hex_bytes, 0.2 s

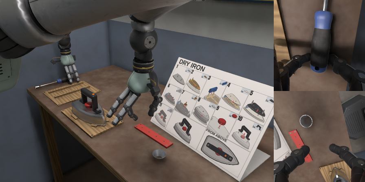R 17 373 619, 0 100 0, -91 0 -42, 36, tips 0 -28 145, 23 102 130, 0 26 146, -23 102 129. L -418 529 1316, 4 100 -5, -58 7 81, 28, tips 0 25 145, 23 -88 141, 0 -21 146, -23 -78 145. Base. Camera 550, 0 43 90, 100 1 0

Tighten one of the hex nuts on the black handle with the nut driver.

800800800800800800B5E8008008008008008008008008008008008008008017E6800800800E46800800800800800800800800800800800800800800800
